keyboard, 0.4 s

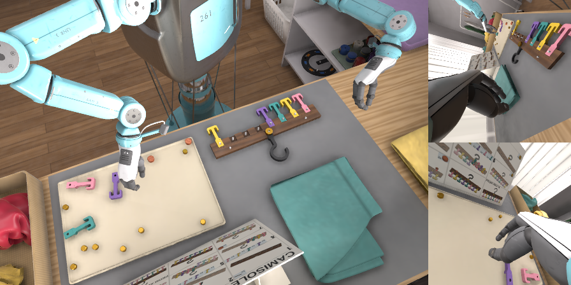R -255 794 327, 0 100 -1, -27 -1 -96, 11, tips 15 28 125, 15 65 125, 7 43 74. L 422 734 539, 18 86 -47, 86 10 51, 10, tips 15 -34 124, 21 -59 125, 4 -59 125. Base. Camera 880, -4 87 49, 100 5 0

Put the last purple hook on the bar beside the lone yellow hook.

R> a34 f5 e16
